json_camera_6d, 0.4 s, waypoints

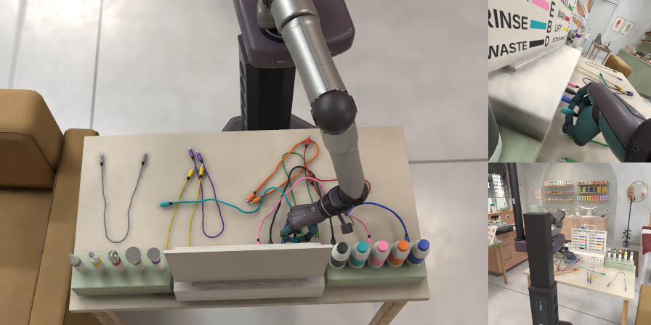R 142 224 1835, -20 71 67, -98 -9 -20, 1, tips 17 35 106, 18 57 109, 7 45 62, -10 43 56, -22 42 51. Base. Camera 2581, -1 -44 -90
{"arm": {"position": [0.142, 0.224, 1.835], "rotation": [0.079, 0.696, -0.713, -0.977, -0.088, -0.195], "gripper": 0.001, "thumb": [0.017, 0.035, 0.106], "index": [0.018, 0.057, 0.109], "middle": [0.007, 0.045, 0.062], "ring": [-0.010, 0.043, 0.056], "little": [-0.022, 0.042, 0.051]}, "base": [0.000, 0.000, 0.000]}

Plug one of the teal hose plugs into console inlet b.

{"arm": {"position": [0.143, 0.227, 1.833], "rotation": [0.081, 0.693, -0.716, -0.977, -0.087, -0.195], "gripper": 0.000, "thumb": [0.021, 0.056, 0.093], "index": [0.023, 0.037, 0.094], "middle": [0.007, 0.045, 0.062], "ring": [-0.010, 0.043, 0.056], "little": [-0.021, 0.041, 0.051]}, "base": [0.000, 0.000, 0.000]}
